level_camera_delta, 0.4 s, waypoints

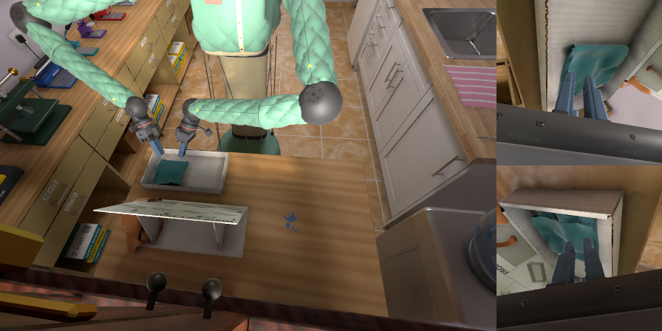R -433 808 581, 29 79 -54, 10 54 84, 14. L -333 806 571, -40 80 -45, -9 -53 -85, 13. Base. Camera 868, -4 85 53, 100 5 0

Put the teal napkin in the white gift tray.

R500459493518499498512 L498459493517500498513 B500499500
